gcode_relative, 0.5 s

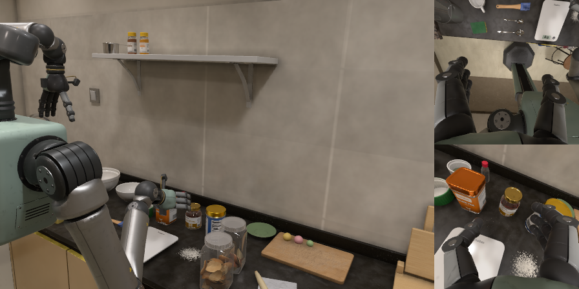R 605 -103 946, 84 13 -53, 32 -91 28, 86, tips 0 -53 145, 23 51 146, 0 51 146, -23 51 146. L 351 237 1297, 0 0 -100, 0 -100 0, 126, tips 0 76 145, 23 -74 147, 0 -74 147, -23 -74 147. Camera -332 -863 1488, 83 51 -23, 53 -85 4

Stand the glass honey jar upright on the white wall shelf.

T1 G91 G1 X6.2 Y2.4 Z-34.1 A14.1 B-2.2 C-13.6 S86.7
